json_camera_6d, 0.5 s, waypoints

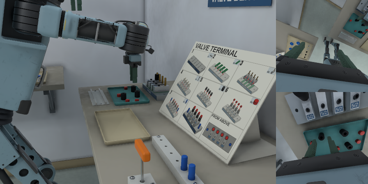R -21 -60 1337, 1 96 28, 26 27 -93, 37. L -312 -424 1430, 1 96 28, 44 25 -86, 110. Base. Camera 381, -1 -96 -28
{"right": {"position": [-0.021, -0.060, 1.337], "rotation": [0.966, -0.081, 0.246, 0.259, 0.266, -0.929], "gripper": 0.037}, "left": {"position": [-0.312, -0.424, 1.430], "rotation": [0.896, -0.128, 0.425, 0.444, 0.247, -0.861], "gripper": 0.110}, "base": [0.000, 0.000, 0.000]}

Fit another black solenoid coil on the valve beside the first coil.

{"right": {"position": [-0.020, -0.024, 1.350], "rotation": [0.966, -0.079, 0.247, 0.260, 0.266, -0.928], "gripper": 0.037}, "left": {"position": [-0.312, -0.424, 1.430], "rotation": [0.896, -0.128, 0.425, 0.444, 0.247, -0.861], "gripper": 0.110}, "base": [0.000, 0.000, 0.000]}
